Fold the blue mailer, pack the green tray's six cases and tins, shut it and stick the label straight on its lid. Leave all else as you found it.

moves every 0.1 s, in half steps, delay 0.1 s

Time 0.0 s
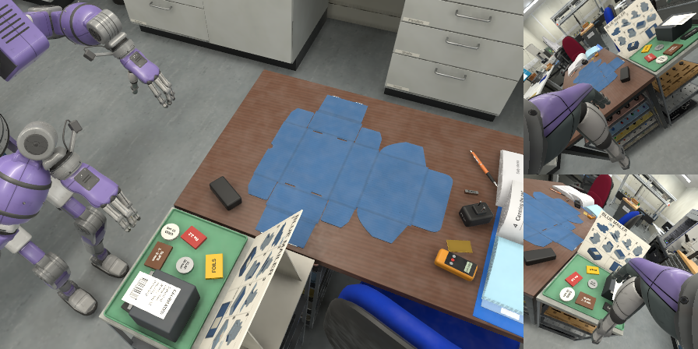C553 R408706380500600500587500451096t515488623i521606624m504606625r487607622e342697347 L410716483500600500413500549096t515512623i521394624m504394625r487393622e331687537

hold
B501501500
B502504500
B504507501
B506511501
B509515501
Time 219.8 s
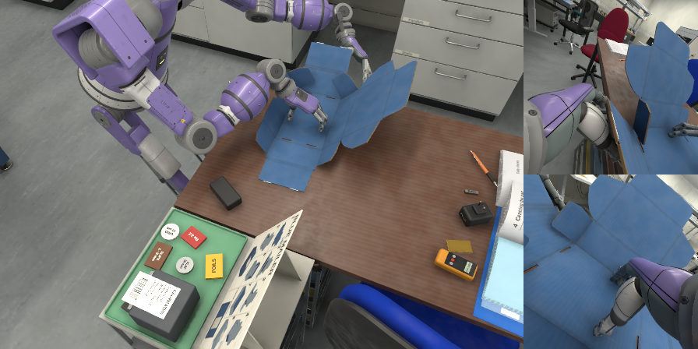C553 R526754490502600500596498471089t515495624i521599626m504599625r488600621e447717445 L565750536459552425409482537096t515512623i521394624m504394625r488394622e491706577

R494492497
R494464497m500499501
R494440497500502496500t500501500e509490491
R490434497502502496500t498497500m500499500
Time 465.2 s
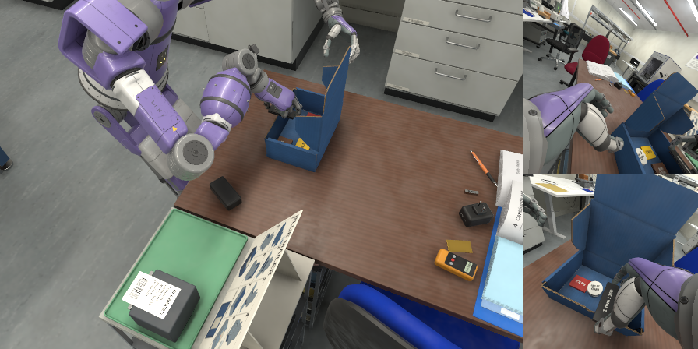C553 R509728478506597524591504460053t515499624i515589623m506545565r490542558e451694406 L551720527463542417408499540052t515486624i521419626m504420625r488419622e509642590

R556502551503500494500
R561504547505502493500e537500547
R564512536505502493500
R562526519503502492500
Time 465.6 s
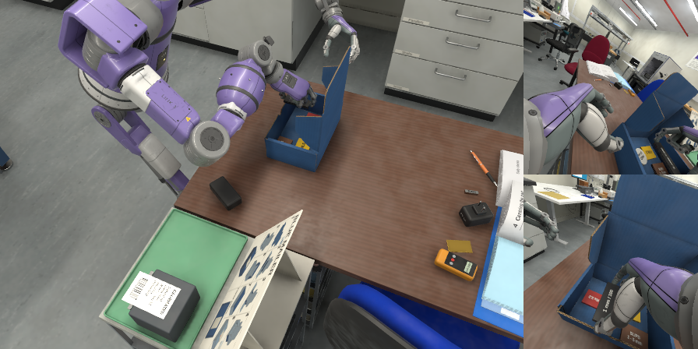C553 R521729488510596526591501459053t515499624i515589623m506545565r490542558e460695417 L551720527463542417409499540052t515486624i521419626m504420625r488419622e509642590

R551544510503502492500
R535560508
R521568507500500496500
R509570505500500496500e486520512
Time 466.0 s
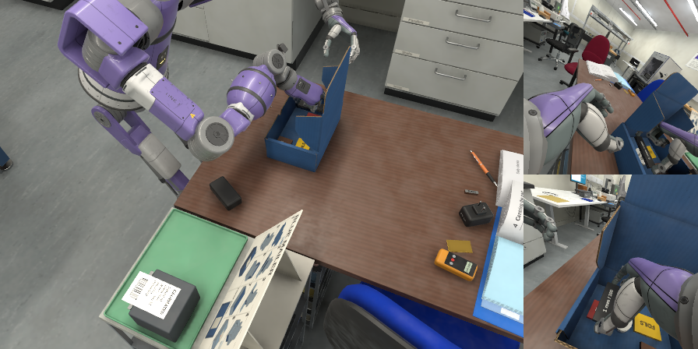C553 R531741491514595527591498458053t515499624i515589623m506545565r490542558e461699424 L551720527463542417408499540052t515486624i521419626m504420625r488419622e509642590

R504558500
R502540498
R500528498
R498522500
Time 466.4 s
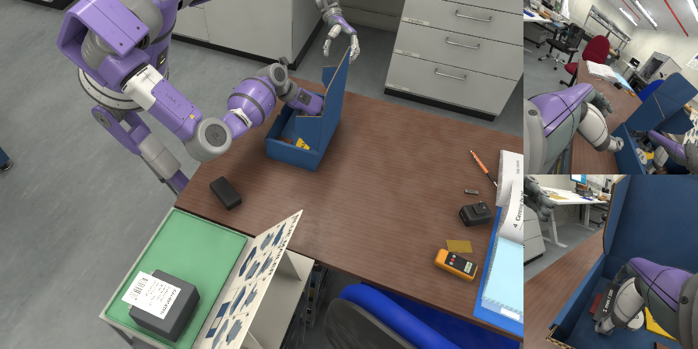C553 R532750491515595528591497458053t515499624i515589623m506545565r490542558e459701425 L551720527463542417408499540052t515486624i521419626m504420625r488419622e509642590

hold
R500504498
hold
hold
Rt501507501i500494500
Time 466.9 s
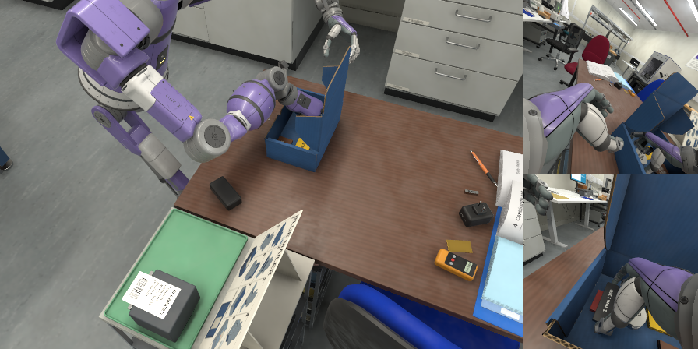C553 R532752491515595528591497458054t516499624i515589622m506545565r490542558e458702426 L551720527463542417409499540052t515486624i521419626m504420625r488419622e509642590

Rt500502500i500498500
Rt500499500i500501501
Rt500499500i500501503
Rt500498500i500502503
Rt500498500i500502502
Rt500495500i500506500m500500502r500500501
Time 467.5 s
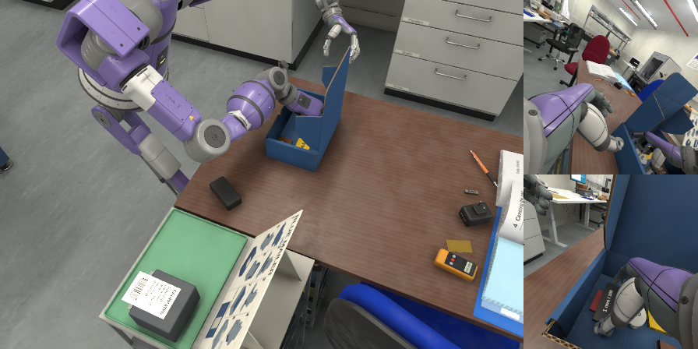C553 R532752491515595528591497458057t516497624i515592625m506545565r490542558e458702426 L551720527463542417409499540052t515486624i521419626m504420625r488419622e509642590

Rt499498500i500506500m500499505r500499504
Rt499500500m500500506r500499505
Rt500502500m500500506r500499505
Rm500500505r500499504
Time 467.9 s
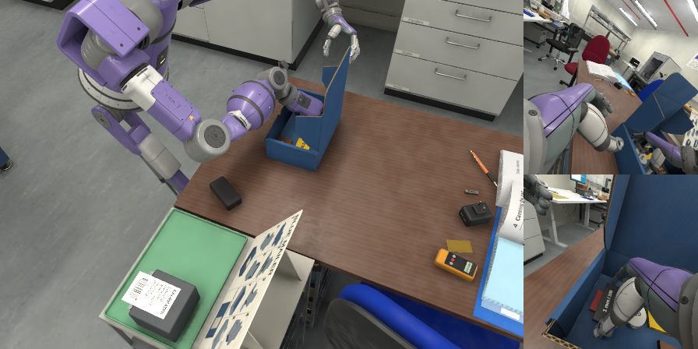C553 R532752491515595528591497458062t515494624i515599625m506544570r490541562e458702426 L551720527463542417409499540052t515486624i521419626m504420625r488419622e509642590

R502498500m500499503r500499503
R502494500m500499502
R502490498r500500501
R500488498
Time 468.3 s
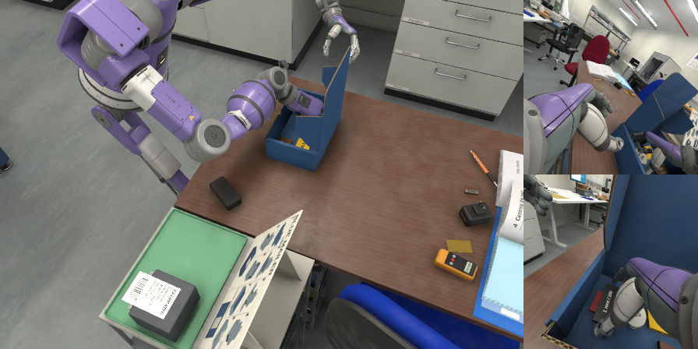C553 R532751491515595528591497458061t515495624i515598625m506543574r490540565e459702425 L551720527463542417409499540052t515486624i521419626m504420625r488419622e509642590

R500490498
R500496500
hold
hold
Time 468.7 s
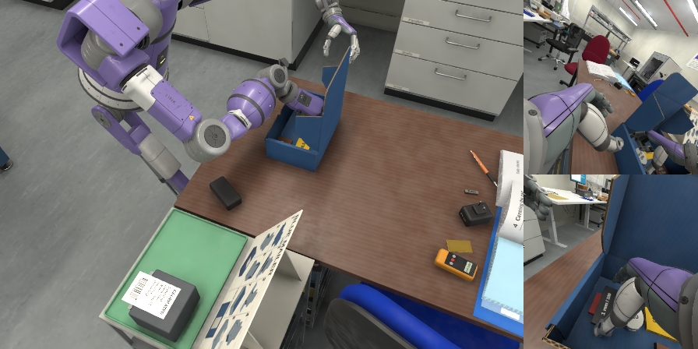C553 R532749491516595528591497458061t515495624i515598625m506543574r490540566e459701425 L551720527463542417409499540052t515486624i521419626m504420625r488419622e509642590

hold
R498470498 L507504493504510496500t500503500i500497500m500497501r499497500
R496440496e514476484 L514508486509520491500t500509500i500492500m500491501r499491500
R497426492502500502500 L516510480513524489500t500514500i500487500m500486500r500486500
R493430491 L514512480513524489500t500517500i500484500m500483500r500483500
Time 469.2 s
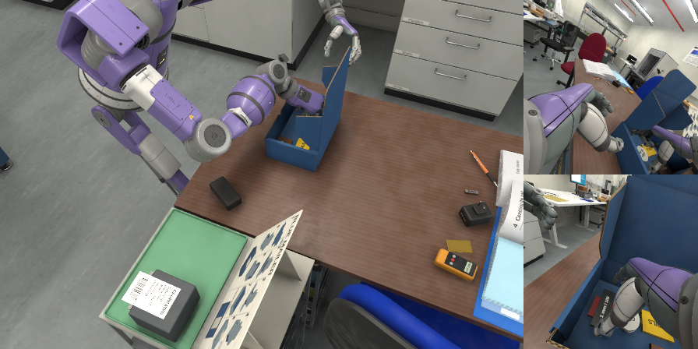C553 R532744490516595528591497458061t515495624i515598625m506543574r490540566e460699424 L553721526459545421411501546058t515489624i521416626m504417626r487416622e512642587

R479436489504498500500 L513510479513524489500t500513500i500487500m500487500r500487500
R467436488508498499500e490484465 L511514477513524489500t500508500
R462440481510500497500 L507514475513524489500
R462440477510500497500 L507516471513524489500
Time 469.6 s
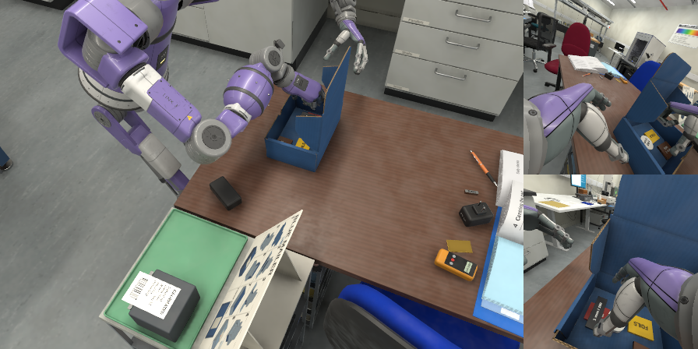C553 R527728488515593532591499459061t515495624i515598625m506543574r490540566e459695416 L555725521449557435422502563094t515508624i521398626m504399626r487399622e519642575

R465444474510500497500 L505516470513524489500
R471444470512500497500e477482455 L502516470513524489500
R474444467513500495500 L500518468511524489500
R476442465511498495500 L500524466511520491500
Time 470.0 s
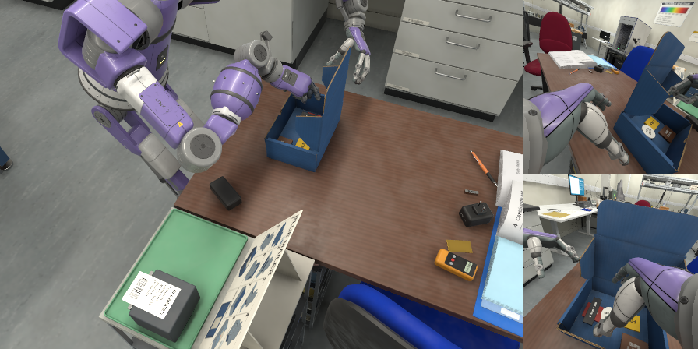C553 R520716482518590539591500458061t515495624i515598625m506543574r490540566e454692407 L556728516443566451435501576094t515508624i521399626m504399626r487398622e523643565

R478440467511498495500 L497532459507512493500e511522471
R483436470511500495500 L493540453
R489434473510500497500 L488540450
R495432473508500497500e497468471 L480538447500500500500
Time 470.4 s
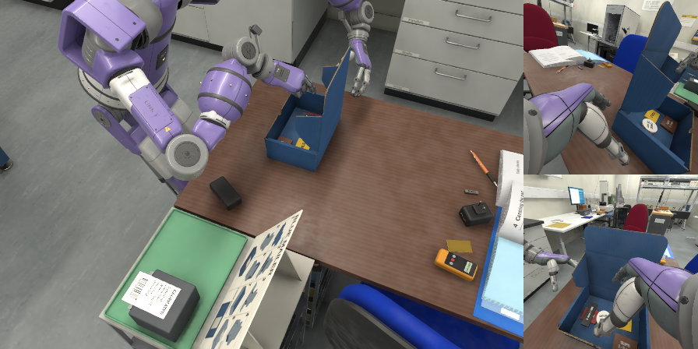C553 R516703476521586546591500459061t515495624i515598625m506543574r490540566e449687400 L554736507442570458441500581094t515508624i521399626m504399626r487398622e525648559

R501432472508500497500 L470528450
R505440474506500497500 L461522455
R504460484 L471510472
R501486494502500500500
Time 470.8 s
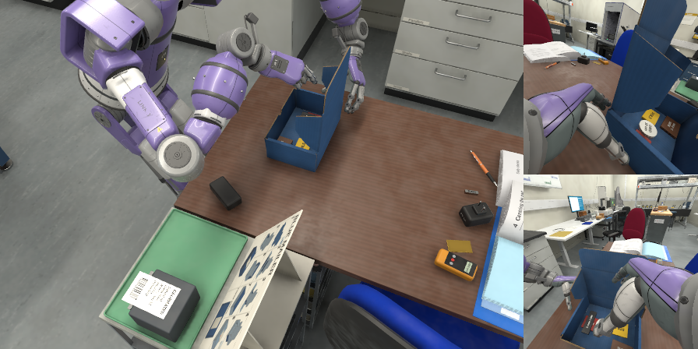C553 R516689471524583551591499459061t515495624i515598625m506543574r490540566e449681396 L548741497442570458441500581094t515508624i521399626m504399626r487398622e526650557

hold
hold
hold
hold
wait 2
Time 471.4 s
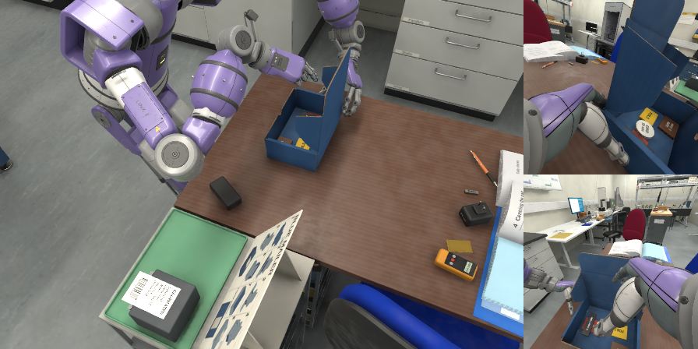C553 R516689470523583551591500459061t515495624i515598625m506543574r490540566e449681396 L547741497442570458441500581094t515508624i521399626m504399626r487398622e526650557

hold
Ri501500500m500500501
Rt500499501i502502500m499501512r500499505
Rt500496500i504505500m498511532r499502526
Rt500494499i505506499m498540547r498528551
Rt500494499i504505499m498559538r497557550
Rt500496499m499552519r499558530
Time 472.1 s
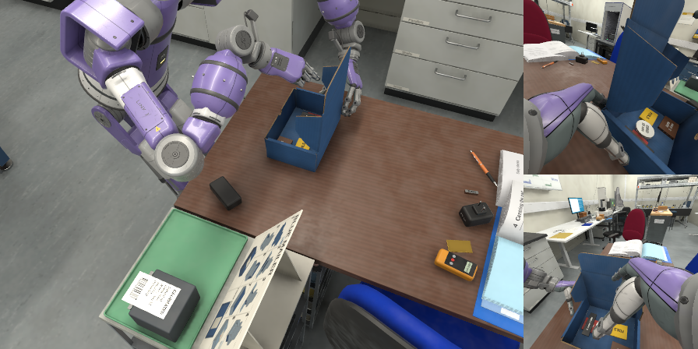C553 R516689471523583551591500459072t515492624i519603625m505553607r489542593e449681396 L547741497442570458441500581094t515508624i521399626m504399626r487398622e526650557

Rm500525502r499542506
Rm500510499r500516498
Rr500509498
R502486496t500506501i500495501m500495500r500496499
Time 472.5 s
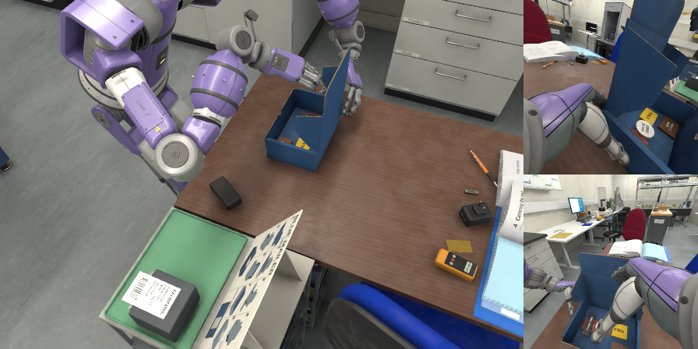C553 R516689471523583551591500459096t515488623i521606624m504603625r487603622e449681396 L547741497442570458441500581094t515508624i521399626m504399626r487398622e526650557

R505458489t500511501i500489501m500488500r500489500
R510440481t500512501i500488501m500488500r500488500
R517440476t500513500i500488500m500488500r500488500
R528448471t500512500i500488500m500488500r500488500e507462491
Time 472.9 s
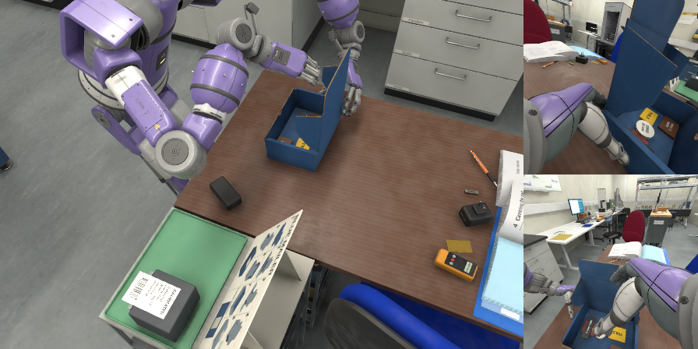C553 R517680468523583551591500459080t515499624i521594625m504594625r488593622e451675394 L547741497442570458441500581094t515508624i521399626m504399626r487398622e526650557

R538462468t500513500i500488500m500488500r500488500
R550478468t500506500i500494500m500493500r500495500
R558492469t500509500i500497500m500499500r500496500
R561500475t499500500i500498500m500498500
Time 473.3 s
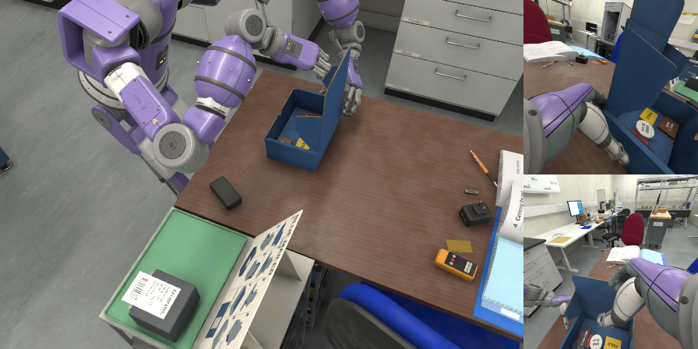C553 R526673461523583551591500459055t515512624i521582625m504581625r488582622e453671394 L547741497442570458441500581094t515508624i521399626m504399626r487398622e526650557

R558510485t500503500i500496500m500496500r500497500
R549526498t501508499i500494499
R535542512500500498500t500501500i501498500m500498500
R520542514t500506500i500496500m500498500r500499500
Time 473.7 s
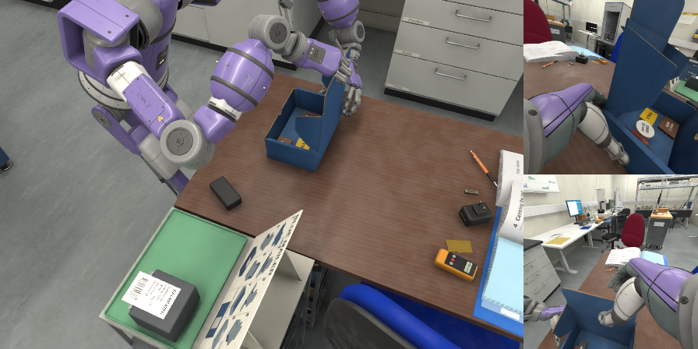C553 R537677459523583551591501459045t515518624i520577625m504578625r488579622e456673398 L547741497442570458441500581094t515508624i521399626m504399626r487398622e526650557

R507522509t500497500i500501500m501500500
Rt500498500
Rm500501500
R500500500
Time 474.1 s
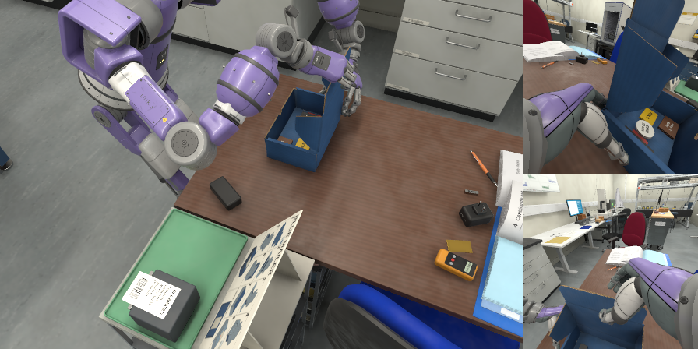C553 R539681461523583551591500459046t515517624i521577625m505578625r488578622e456675398 L547741497442570458441500581094t515508624i521399626m504399626r487398622e526650557

R503510506t500506500i500495500m500494500r500494500
R506526517t500510500i500489500m500489500r500490500e505508507
R506530519t500508499i500496500m500498499r500495500
R505518511t499500500m500499500
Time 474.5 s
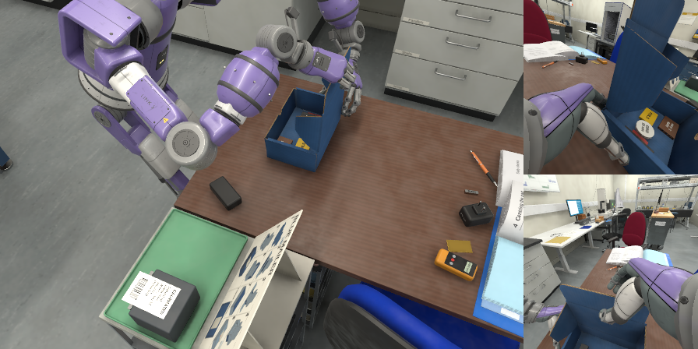C553 R540684463523583551591500459034t515522624i521571625m504571625r488571622e457677399 L547741497442570458441500581094t515508624i521399626m504399626r487398622e526650557

Rt500502500i500498500m500497500r500497500
R500500500t501506499i500495500m500496500
Rt502519495i500488498m500494498
Rt500502500i500498500m500497500r500498500
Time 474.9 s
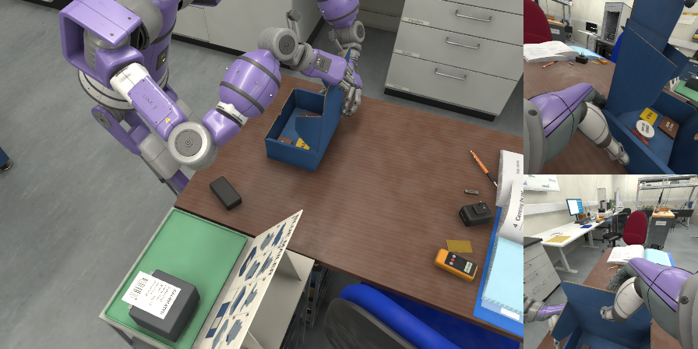C553 R540685464523582551591500459027t515527624i521568625m504568625r488568622e457677400 L547741497442570458441500581094t515508624i521399626m504399626r487398622e526650557

Rt499499502i500497501m500496501r500495500
Rt499495503r500495500
Rt500500501i500497500m500496500r500495500
Rt500504500i500494500m500494500r500495500
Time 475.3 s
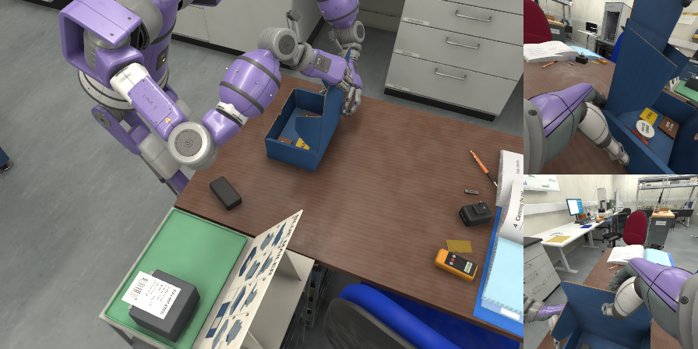C553 R540685464523582551591500459020t515530624i521564626m504564626r488563622e457677400 L547741497442570458441500581094t515508624i521399626m504399626r487398622e526650557

Rt500505500i500494500r500495500
Rm500495500r500495500
Rt500504500i500494500m500494500r500495500
Rt500505500i500494500m500494500r500495500
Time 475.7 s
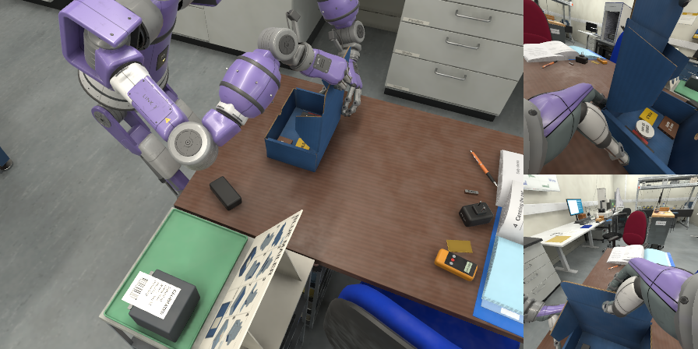C553 R540685464523582551591500459010t515534624i521558626m504559626r488558622e457677400 L547741497442570458441500581094t515508624i521399626m504399626r487398622e526650557

Ri500494500m500494500r500494500
Rt500505500i500495500m500495500
Rt500504499i500496499m500498499r500495500
Rt501516494i499491496m500496497r500497499
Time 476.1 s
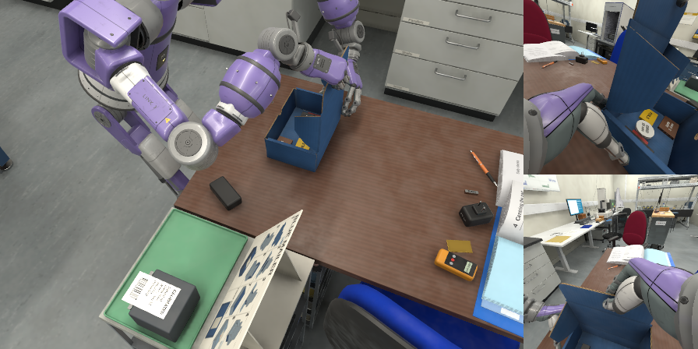C553 R540685464523582551591500459000t515537625i521553626m504552626r487552622e457677400 L547741497442570458441500581094t515508624i521399626m504399626r487398622e526650557

Rt503527487i499486493m500493495r501495498
Rt504532484i499485492m501493496r501495497
Rm501494497
R490502503495500491500t504532484i498484492m501493497
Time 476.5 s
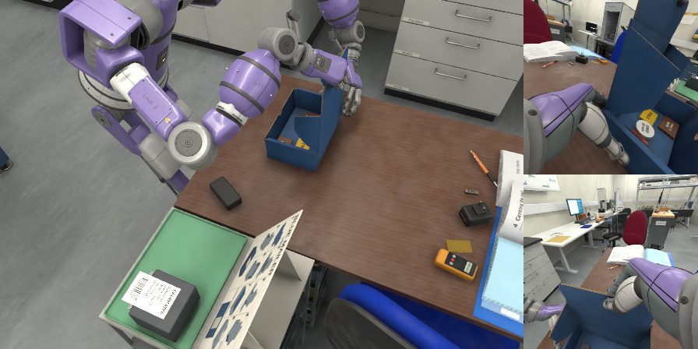C553 R540685464523583551591500459000t515538624i520550626m504551624r488551622e457677400 L547741497442570458441500581094t515508624i521399626m504399626r487398622e526650557

R479502508490500481500t504531485i500482492m500492497
R470504513489500473500
R472504515487500470500
R477506511487500470500
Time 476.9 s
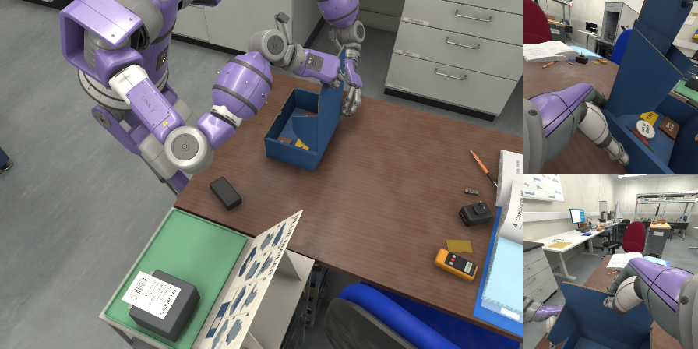C553 R537686465533582547590487459000t516540624i520552626m504551625r487551622e454680398 L547741497442570458441500581094t515508624i521399626m504399626r487398622e526650557

R483508510487500472500i500480491m501492496
R485512508487502470500e476528499
R485514508485502470500
R487518507485500470500
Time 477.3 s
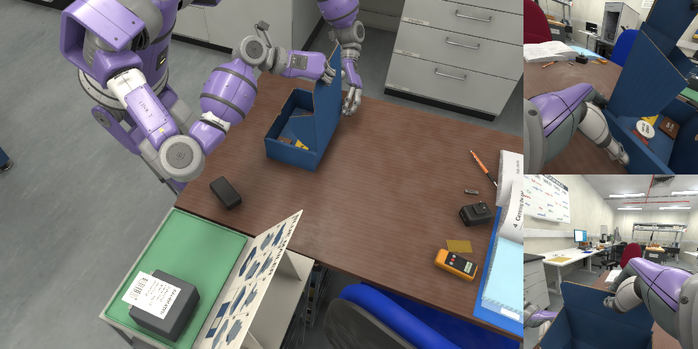C553 R533686467553576538584461462000t516540624i520553626m505551625r488550621e447687398 L547741497442570458441500581094t515508624i521399626m504399626r487398622e526650557

R489520505487500472500t502529486i499478490r501497499
R487524505487500472500
R489526505487500472500
R492530503485502472500e465538508
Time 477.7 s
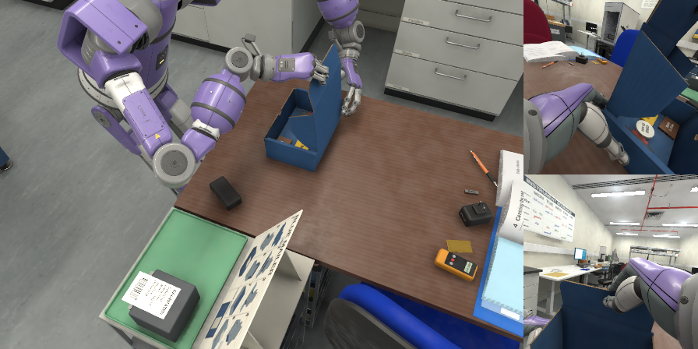C553 R530687468568566532573440467000t517541624i522553627m505551625r488550621e441694399 L547741497442570458441500581094t515508624i521399626m504399626r487398622e526650557

R496534504485502472500
R498536502485502472500t500527487i497477489m500491495
R496536504487500472500t502528486i497479490r500496498
R498536504487500472500e466534514
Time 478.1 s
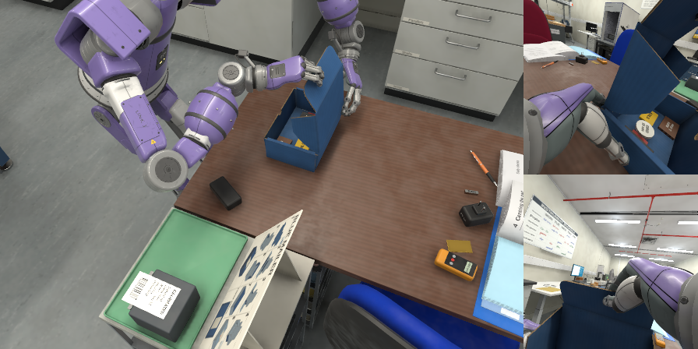C553 R529690468581552526558423474000t517542623i522553627m505552626r488551622e434701401 L547741497442570458441500581094t515508624i521399626m504399626r487398622e526650557

R498536502487502474500
R500530502490502483500
Rm500489494r501493497 Li501501499
R504514500500500500500 L500500500
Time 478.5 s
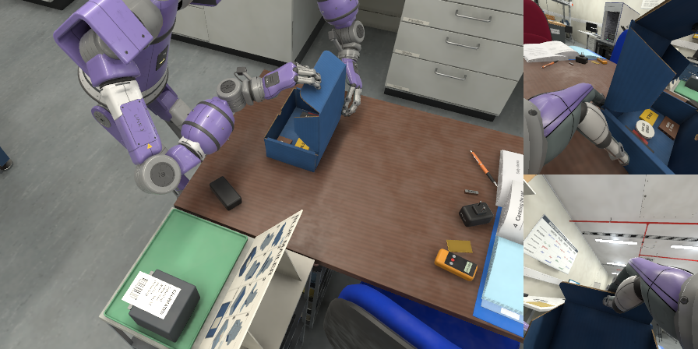C553 R528693469589540521544412480000t517541624i522553626m505553626r487553622e430705403 L547741497442570458441500581094t515508624i521399626m504399626r487398622e526650557

R504512498
Li500499500
hold
R504516498497500494500
